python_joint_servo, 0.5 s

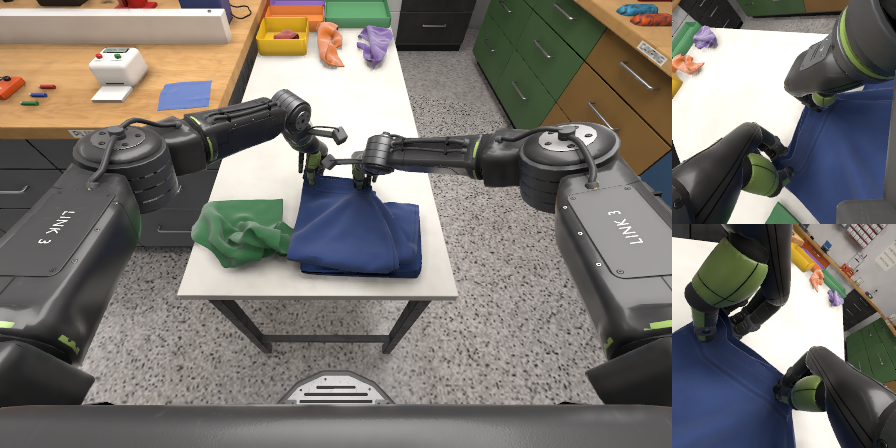R joints 83 14 -115 66 55 -42 71, 631 -62 52, 0 0 -100, 99 11 0, 0, tips 13 44 125, 21 48 125, 3 48 125, -13 47 122, -28 49 109. L joints 81 10 -100 49 85 -58 18, 614 58 87, -28 12 -95, -87 39 31, 1, tips 16 -40 123, 22 -57 125, 4 -56 125, -12 -51 122, -27 -54 109. Torso joints 473. Base. Head 0 55. Camera 97 0 630, 57 0 -82, 0 -100 0
right.servo_j([1.447, 0.252, -2.016, 1.147, 0.960, -0.728, 1.243])
right.gripper.move(0.000)
right.move_thumb(0.013, 0.044, 0.125)
right.move_index(0.021, 0.048, 0.125)
right.move_middle(0.003, 0.048, 0.125)
right.move_ring(-0.013, 0.047, 0.122)
right.move_little(-0.028, 0.049, 0.109)
left.servo_j([1.416, 0.176, -1.740, 0.864, 1.476, -1.004, 0.322])
left.gripper.move(0.001)
left.move_thumb(0.016, -0.040, 0.123)
left.move_index(0.022, -0.057, 0.125)
left.move_middle(0.004, -0.056, 0.125)
left.move_ring(-0.012, -0.051, 0.122)
left.move_little(-0.027, -0.054, 0.109)
torso.move(0.473)
base.move(0.000, 0.000, 0.000)
head.move(-0.001, 0.960)

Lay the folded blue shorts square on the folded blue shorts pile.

right.servo_j([1.435, 0.229, -2.007, 1.080, 0.999, -0.708, 1.187])
right.move_thumb(0.016, 0.058, 0.120)
right.move_index(0.021, 0.040, 0.122)
right.move_middle(0.004, 0.043, 0.123)
left.servo_j([1.416, 0.176, -1.739, 0.861, 1.477, -1.004, 0.319])
left.gripper.move(0.000)
left.move_thumb(0.016, -0.050, 0.119)
left.move_index(0.021, -0.049, 0.123)
left.move_middle(0.005, -0.053, 0.124)
left.move_ring(-0.012, -0.052, 0.122)
